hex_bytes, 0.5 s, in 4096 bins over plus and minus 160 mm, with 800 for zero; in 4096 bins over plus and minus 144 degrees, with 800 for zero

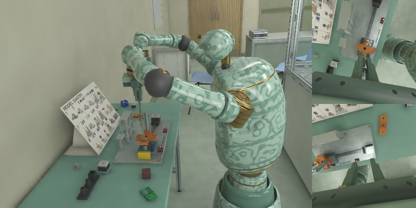R -97 405 1411, -1 100 -1, 15 1 99, 33. L -111 414 1118, 2 98 21, 99 1 -10, 9. Base. Camera 704, -3 37 93, 100 8 0

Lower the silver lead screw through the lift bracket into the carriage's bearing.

800800800800800800B3F8028AD9B67F97FF81DFFD800800800
